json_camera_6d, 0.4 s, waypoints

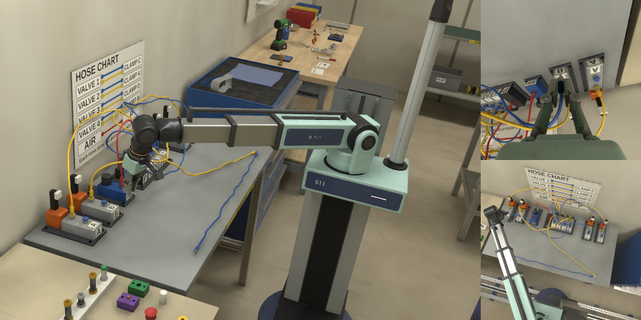R -349 88 1595, -32 77 56, -55 33 -77, 11. Base. Camera 1020, 12 -88 -46
{"arm": {"position": [-0.349, 0.088, 1.595], "rotation": [0.775, 0.547, -0.317, -0.548, 0.330, -0.768], "gripper": 0.011}, "base": [0.000, 0.000, 0.000]}

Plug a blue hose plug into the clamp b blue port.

{"arm": {"position": [-0.417, 0.084, 1.639], "rotation": [0.713, 0.700, 0.043, -0.342, 0.400, -0.850], "gripper": 0.000}, "base": [0.000, 0.000, 0.000]}
